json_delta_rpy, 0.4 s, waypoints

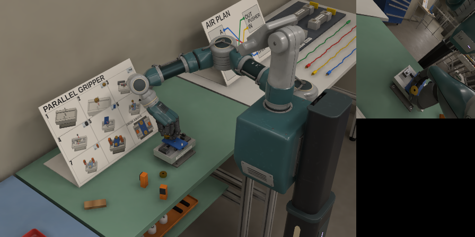R 472 -23 77, 0 1 -100, -96 -28 -1, 19, tips 15 29 124, 24 62 126, 6 63 126, -10 40 66, -21 39 60. Base. Camera -443 1046 1162, 51 -63 -59, -78 -63 0

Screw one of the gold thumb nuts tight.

{"arm": {"position": {"x": 0.6, "y": 0.4, "z": 0.3}, "rotation": {"roll": 0.4, "pitch": 0.0, "yaw": -34.6}, "grip": 0.02, "thumb": {"thumb_x": 1.0, "thumb_y": 21.0, "thumb_z": -6.0}, "index": {"index_x": -1.0, "index_y": -9.0, "index_z": -3.0}, "middle": {"middle_x": -1.0, "middle_y": -11.0, "middle_z": -4.0}, "ring": {"ring_x": 0.1, "ring_y": -0.1, "ring_z": -5.3}, "little": {"little_x": 1.5, "little_y": 0.0, "little_z": -5.3}}, "base": {"forward": -0.1, "left": 0.0, "turn_left": 0.0}}
